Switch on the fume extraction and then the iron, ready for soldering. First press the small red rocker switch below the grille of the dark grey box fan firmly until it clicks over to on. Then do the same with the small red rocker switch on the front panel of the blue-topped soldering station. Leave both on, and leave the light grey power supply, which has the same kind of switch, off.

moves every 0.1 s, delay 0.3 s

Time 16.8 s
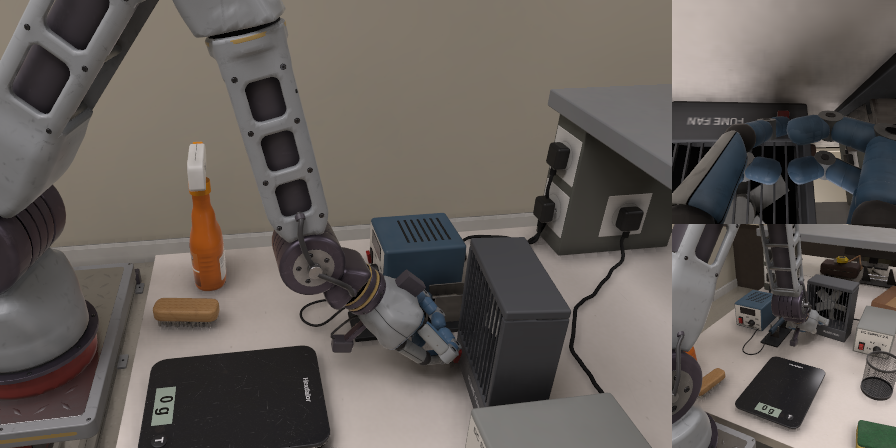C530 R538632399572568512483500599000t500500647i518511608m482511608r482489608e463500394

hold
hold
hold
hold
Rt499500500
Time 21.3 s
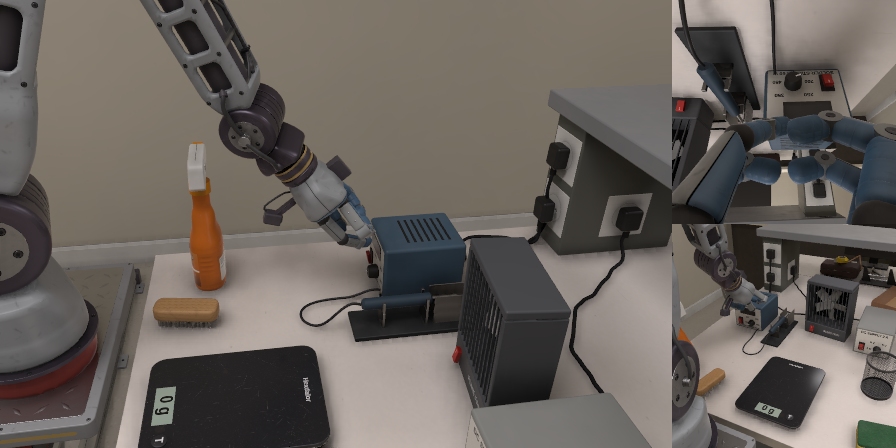C530 R512614441561579512482498598000t501500646i518511608m482511608r482489608e429484412

R497510518
R498511514
R499510511
R500509507
R501508505
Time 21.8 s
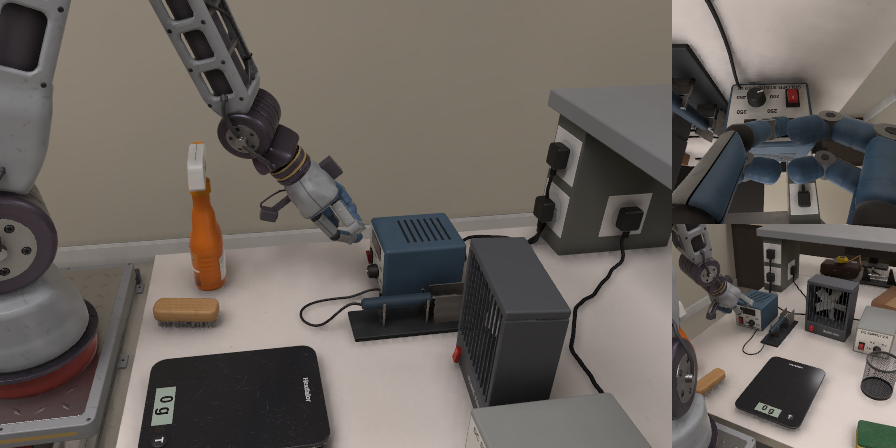C530 R509620453561579512482498598000t501500646i518511608m482511608r482489608e433487420

R501507502
R500505501
hold
hold
hold
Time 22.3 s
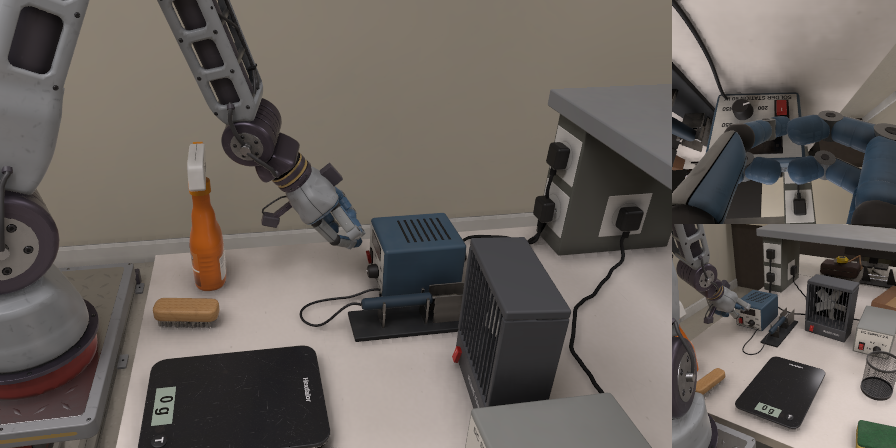C530 R509624456561579513482498598000t501500646i518511608m482511608r482489608e437489425

hold
hold
hold
hold
hold
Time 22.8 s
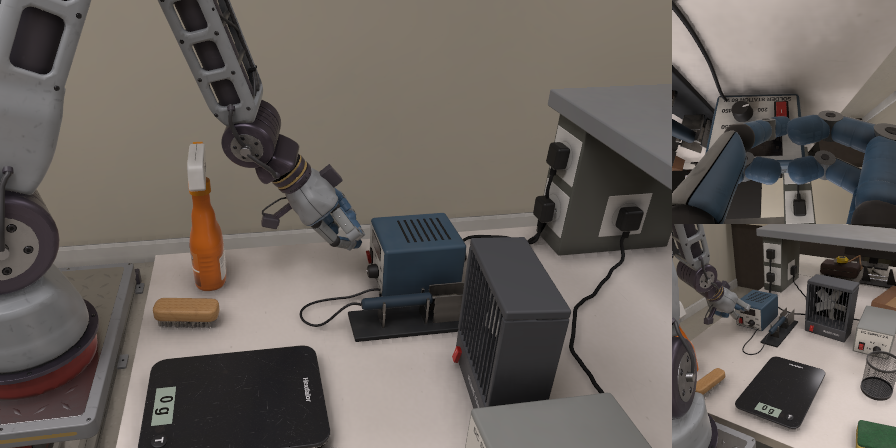C530 R509625456561579513482498598000t501500646i518511608m482511608r482489608e438490425

hold
hold
hold
hold
hold
